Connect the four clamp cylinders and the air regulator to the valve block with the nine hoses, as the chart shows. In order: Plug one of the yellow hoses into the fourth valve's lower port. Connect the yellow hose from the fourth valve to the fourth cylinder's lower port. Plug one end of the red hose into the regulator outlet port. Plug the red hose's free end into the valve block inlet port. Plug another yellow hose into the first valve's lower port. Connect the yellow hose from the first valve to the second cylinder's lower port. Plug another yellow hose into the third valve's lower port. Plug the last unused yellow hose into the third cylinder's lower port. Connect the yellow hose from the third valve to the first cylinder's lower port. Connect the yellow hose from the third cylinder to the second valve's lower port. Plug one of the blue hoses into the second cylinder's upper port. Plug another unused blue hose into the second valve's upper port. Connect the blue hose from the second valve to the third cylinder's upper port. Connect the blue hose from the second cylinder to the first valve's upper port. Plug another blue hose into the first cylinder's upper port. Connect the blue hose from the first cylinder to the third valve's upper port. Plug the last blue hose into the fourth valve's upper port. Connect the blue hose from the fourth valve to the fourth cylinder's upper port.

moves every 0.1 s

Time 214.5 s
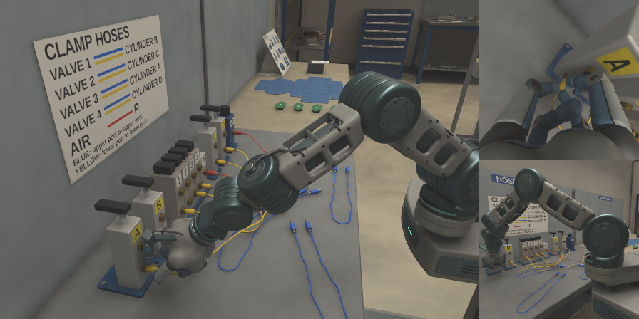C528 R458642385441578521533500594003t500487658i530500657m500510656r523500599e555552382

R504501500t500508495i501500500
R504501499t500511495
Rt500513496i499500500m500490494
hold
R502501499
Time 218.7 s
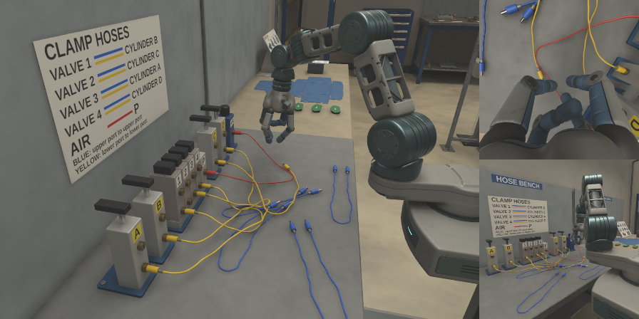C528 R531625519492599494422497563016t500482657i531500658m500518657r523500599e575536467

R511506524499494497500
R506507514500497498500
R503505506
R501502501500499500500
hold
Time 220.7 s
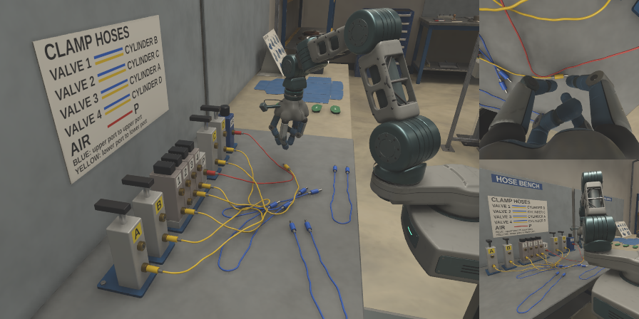C528 R542631517496600504558499581016t500482657i531500658m500518657r523500599e577533458

R506507492501538501500
R505511492501535502500
R504519494501527502500e498506495
R503526496501518501500
R502524498501509500500
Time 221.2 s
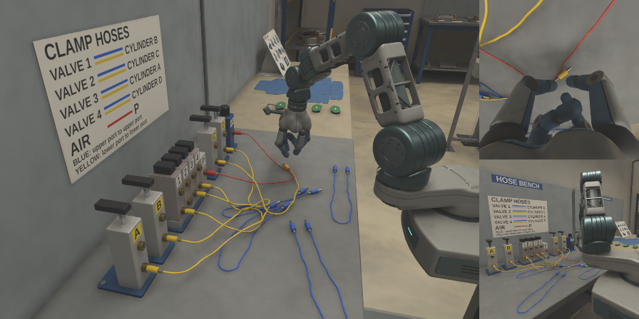C528 R544639513497600507592500539016t500482657i531500658m500518657r523500599e576535455

R501517499
R500508500
R500503499
hold
hold
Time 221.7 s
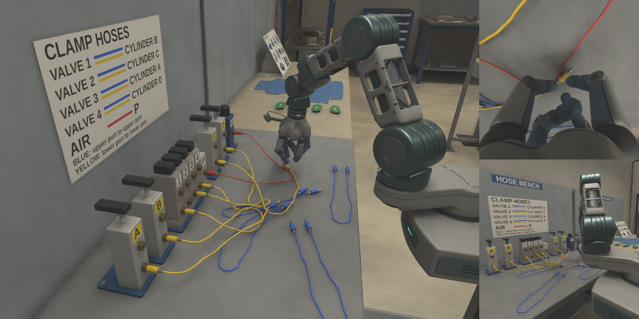C528 R545643513497600508593500537016t500482657i531500658m500518657r523500599e575536457

hold
Ri508500500
hold
Ri508500500
Ri505500500
hold
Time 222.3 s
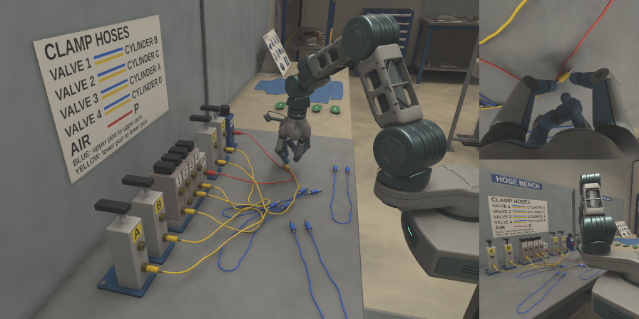C528 R544643513497600508593500537016t500482657i540500658m500518657r523500599e575536457

hold
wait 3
R499505501500501500500
R497511501500502500500
R497515501
R498516501500501501500
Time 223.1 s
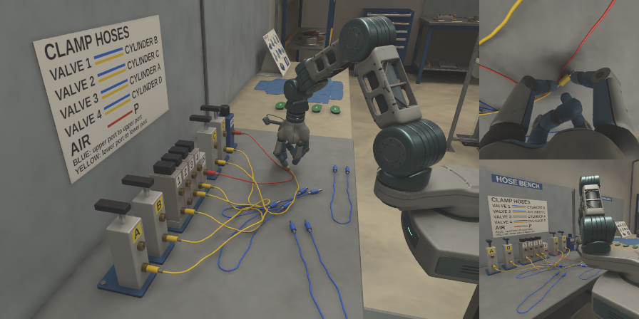C528 R544647513497600508594500535016t500482657i541500658m500518657r523500599e574538459

R499513501500501501500
R500510500500501500500
R499506500
R500504499
Ri500500499
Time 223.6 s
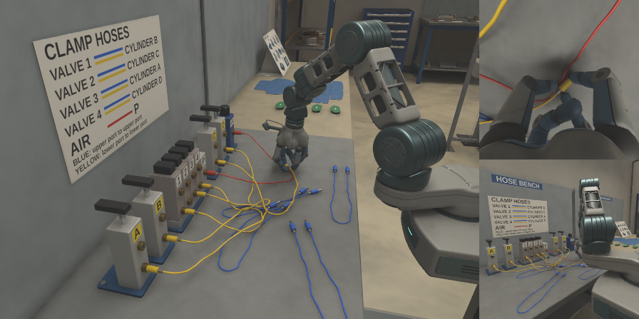C528 R543652514497600508594500534016t500482657i541500658m500518657r523500599e572540461

hold
hold
Ri499500500
Ri499500501
Rt500506500i498500502m500494500
hold
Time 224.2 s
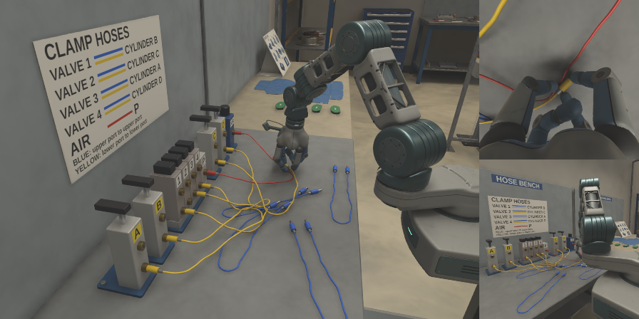C528 R543652514497600509594500534011t500485658i541500658m500515657r523500599e572540460

Ri498500502m500494500
Rt500503500i498500501m500494499
Rt500504500i499500500m500492498
Rt500505498i499500498m500491496
Rt500506497i501500498m500489495
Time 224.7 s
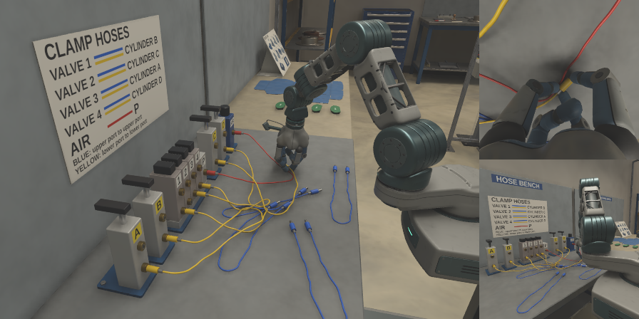C528 R543652514497600509594500534004t500488658i541500658m500511658r523500599e573540460

Rt500506496i502500498m500487493
Rt500506496
Rt500506495i500500499m500487493
hold
hold
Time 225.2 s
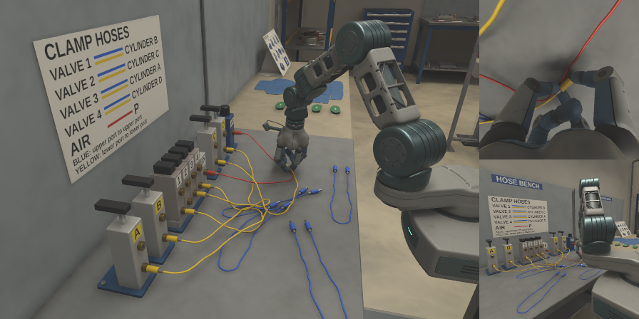C528 R543652514497600508594500534003t500487657i542500656m500509657r523500599e572540460

hold
R499500500t500502501i498500502m500497498
R499498500t500503502i494500502m500495497
R500496500t500505502m500494496
R500492500t500507500i495500502m500491495
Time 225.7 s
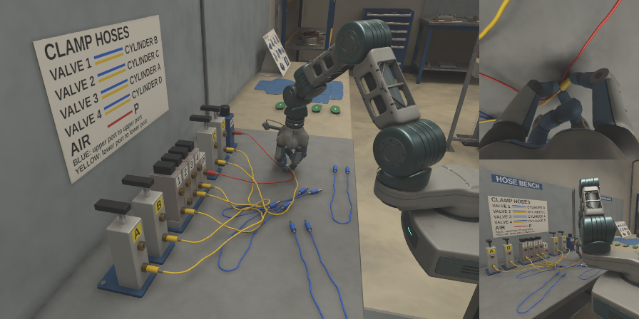C528 R543651513497600508594500534004t500487661i538500658m500510657r523500599e573540460

R500481500t500508496i498500501m500490494
R500470500t500505495i501500500m500488493
R501471500
R500479501
R500489501
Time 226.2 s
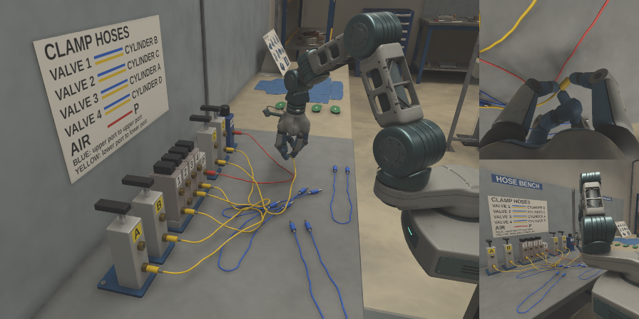C528 R543639513497600508594500534003t500486659i539500658m500508656r523500599e575535455

hold
hold
hold
Rt500504497i490500499m500499500
Rt500506496i492500500
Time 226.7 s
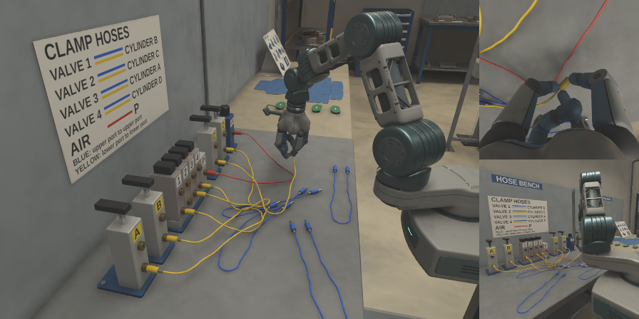C528 R543638513497600508594500534004t500486658i535500658m500509657r523500599e576535455

Rt500508495i492500500m500498500
Rt500509496i494500501m500494499
Rt500509496i494500501m500491497
Rt500508497i492500499m500488494
Rt500506498i489500497m500486492
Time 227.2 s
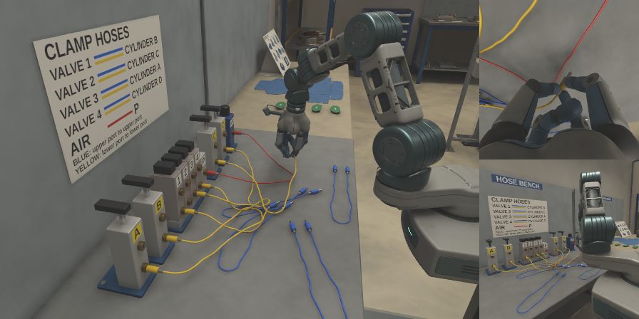C528 R543638514497600508594500534003t500490657i525500659m500512659r523500599e576535455

hold
hold
hold
R502490491500498501500
R504479481501496503500
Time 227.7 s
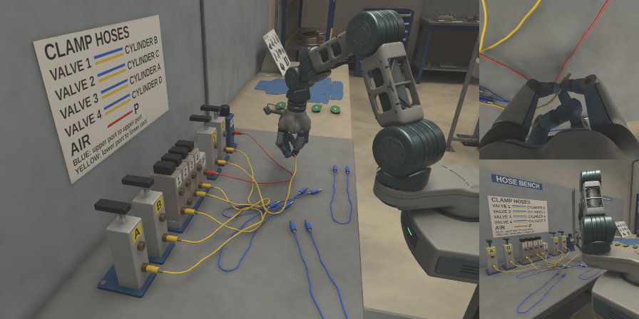C528 R544636511496600508593501536003t500489658i520500657m500511658r523500599e576534454

R508467469502494504500
R510460462502493505500
R510457457501492505500
R509457455501491505500
R507460452501491505500
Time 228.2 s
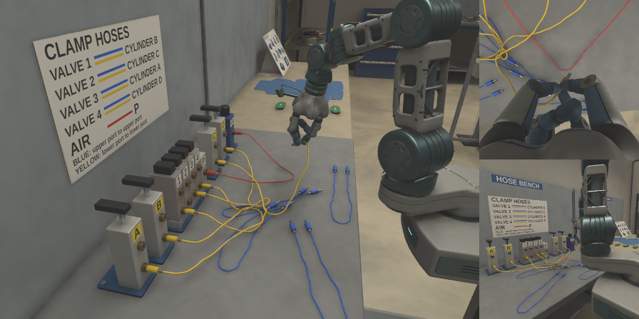C528 R548615490485598511587508549003t500489658i520500657m500511658r523500599e590525428

R505464449502491505500
R501470446502491505500
R498475443502490505500
R494481441502490505500
R492487440502491506500
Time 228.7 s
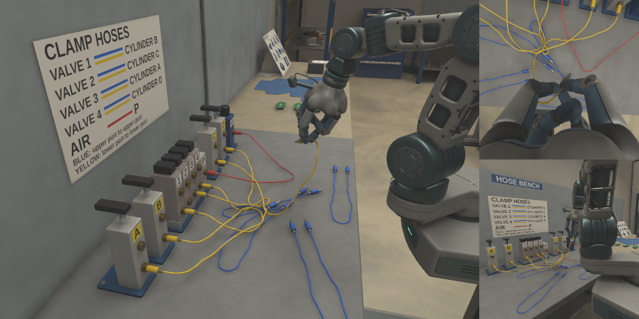C528 R547601461473595513576513563003t500489658i520500657m500511658r523500599e605525398

R489492439503491506500
R487495439503492505500
R485498439503492505500
R484500440504491505500e538499494
R481503442505490506500
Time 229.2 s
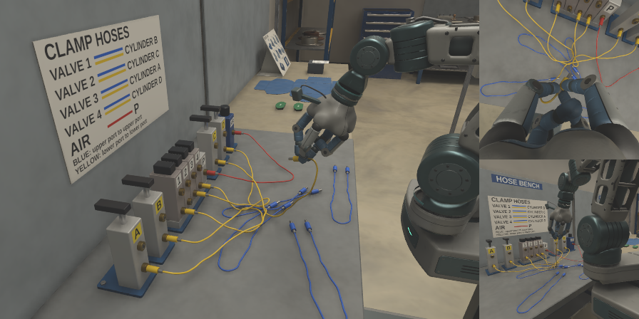C528 R539600429461591515564515575003t500489658i520500657m500511658r523500599e625528386

R477505445505490507500
R468512457507489508500
R460519473508487509500
R458525500508488508500
R459528525508490507500
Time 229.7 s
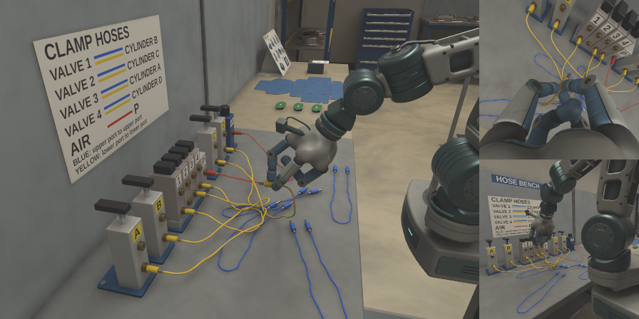C528 R520608416447583517545511588003t500489658i520500657m500511658r523500599e622525392

R461530538507491507500e448496514
R462532539507491507500e444499519
R463534538507492507500
R463537538507493507500
R463538536506493506500
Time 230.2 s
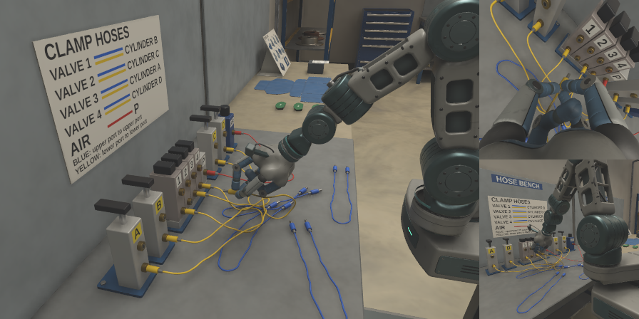C528 R500626435436575518531504595003t500489658i519500657m500511658r523500599e592525404

R464537532506494505500
R467533524504497504500
R473527517502499503500
R481519510
R487513507
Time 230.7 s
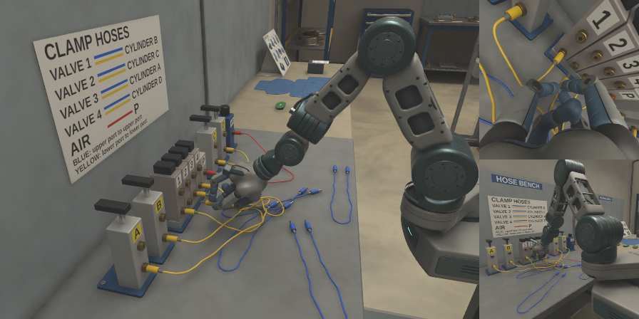C528 R486641443432571519527500596003t500489658i519500657m500511658r523500599e569534417

R493507505
hold
hold
hold
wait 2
R496499502500500498500
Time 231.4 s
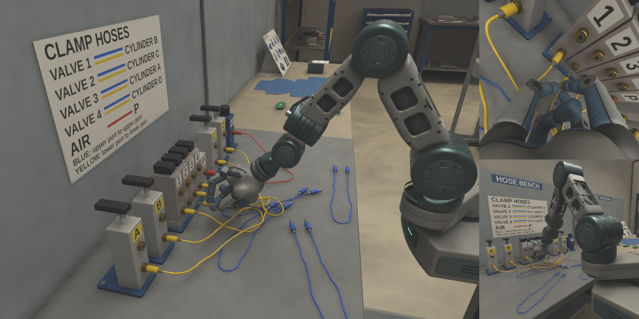C528 R484642444432571519527500596003t500489658i519500657m500511658r523500599e567536418

R492499503499501496500
R491499504
R494500502499501498500
hold
hold
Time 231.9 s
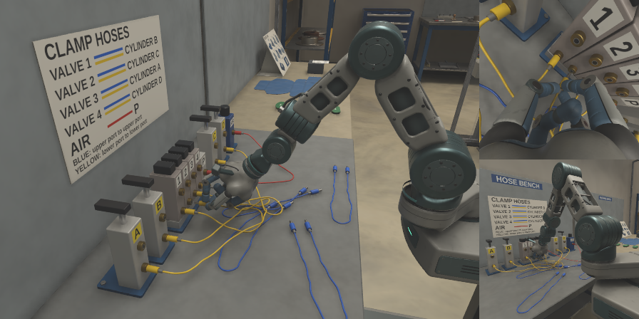C528 R481642446435574519528500596003t500489658i519500657m500511658r523500599e565536418

hold
R499499501
R497499501500501499500
R497499501
R497499501
R496499501
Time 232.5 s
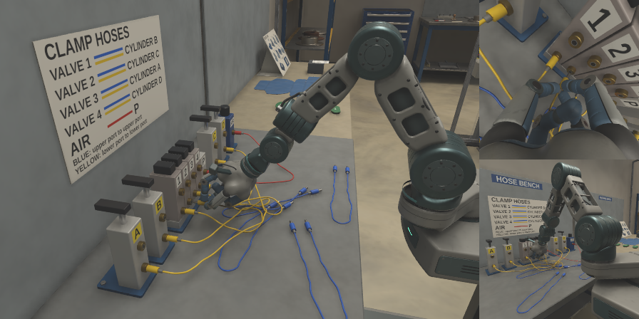C528 R480641446436575519529500596003t500489658i519500657m500511658r523500599e565537418

R496500501
R497500500
R498500501
hold
hold
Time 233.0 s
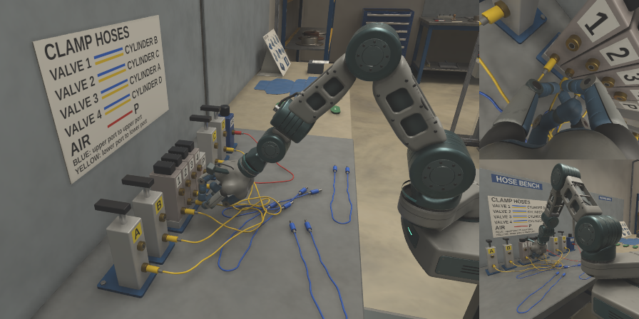C528 R479641446436574519529500596003t500489658i519500657m500511658r523500599e564537418

hold
R498500500
R497500501
R497500501
R497499501
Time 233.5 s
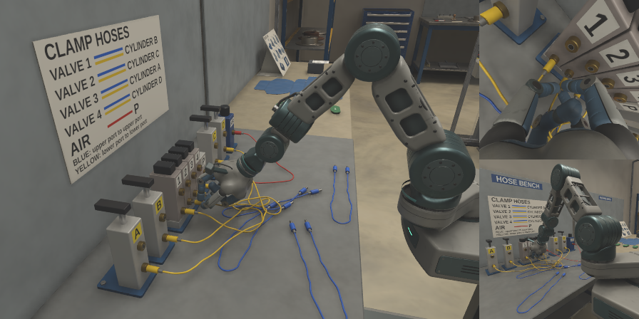C528 R478641447436575519529500596003t500489658i519500657m500511658r523500599e563537419

R496499501
R495500501
Rt500499499i509500501m500495496
Ri508500501m500494496
Ri509500501m500493496
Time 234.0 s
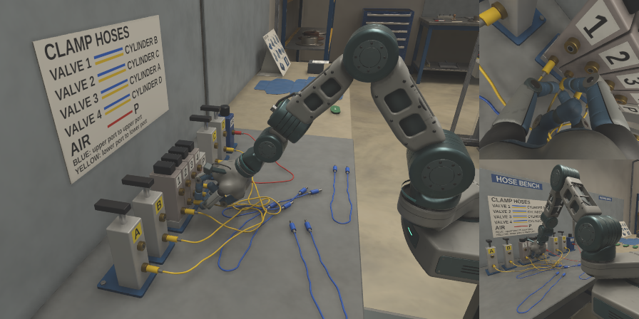C528 R477641447437575519529500596004t500487658i525500657m500510657r523500599e563538419

R498499501t500502499i502500501m500490495
Rt500504499i499500500m500489494
Rt500509499i497500500m500488493
Rt500510499m500486492
Rt500511499
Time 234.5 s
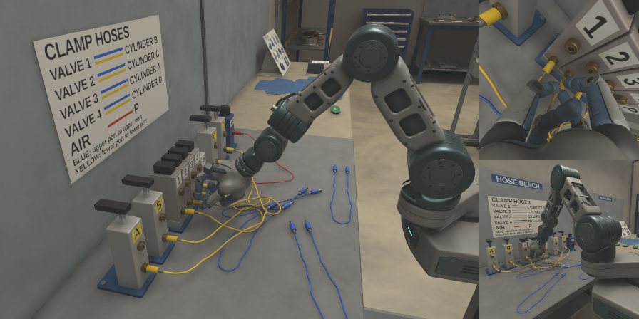C528 R477641447436575519529500596002t500488660i525500658m500510657r523500599e563538419

Rt500514495m500486492
Rt500516492m500486492
Rt500511492m500486492
hold
hold
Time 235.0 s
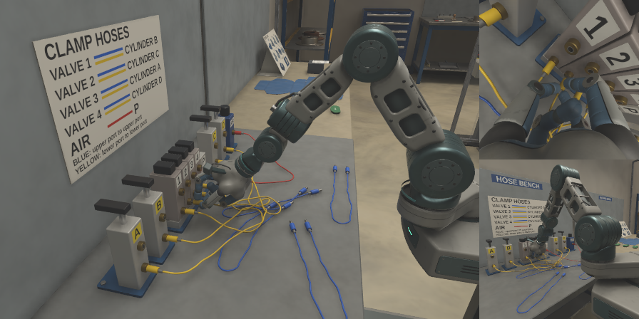C528 R477641447436575519529500596002t500490658i524500658m500511658r523500599e563538419

hold
hold
R497500501
R495501501
R494500502
R493500502
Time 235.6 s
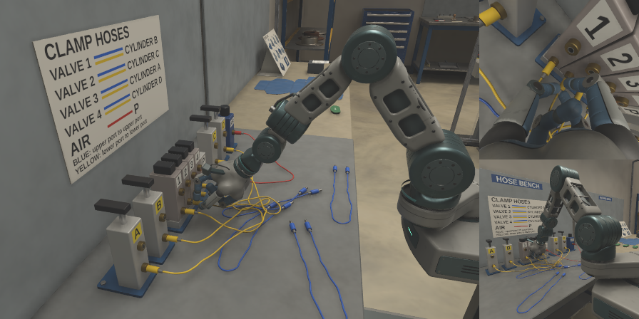C528 R476642447437575519529500596002t500490658i524500658m500511658r523500599e562538419

R492499503
R491499503
R491499504t500501499m500493496
R490499504m500488494
Rt500503498m500486492
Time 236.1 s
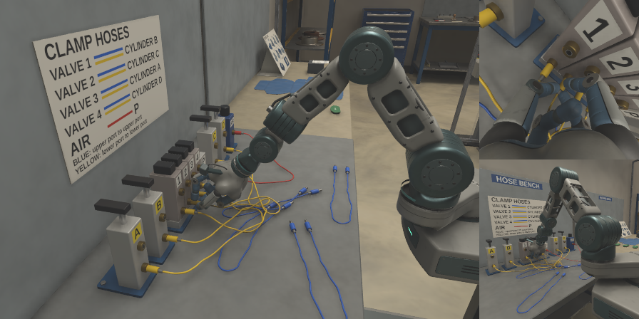C528 R475642447437575519529500596003t500488658i524500658m500510657r523500599e561539419

R492498502t500505497m500486492
Rt500507496
Rt500509496
hold
R492498502501500502500
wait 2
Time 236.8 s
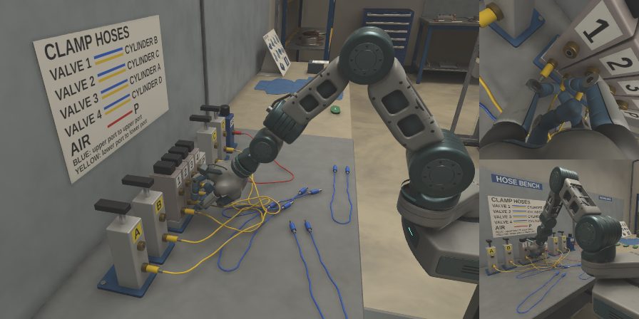C528 R475642447437575519529499596002t500489658i524500658m500510657r523500599e561539419

R496499501
R500499500
R503499500
R505499499
hold
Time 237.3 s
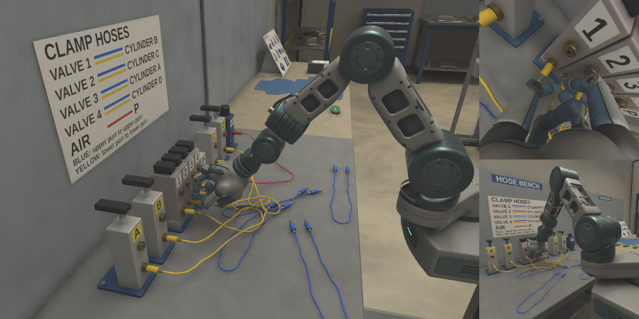C528 R476642447436574520529499596003t500488658i524500658m500510657r523500599e562538419

Rt500503499m500491496
Rt500505498m500488494
Rt500508497m500486493
Rt500510495m500486492
Rt500491499m500506500
Rt500491499
Rt500491499m500506500
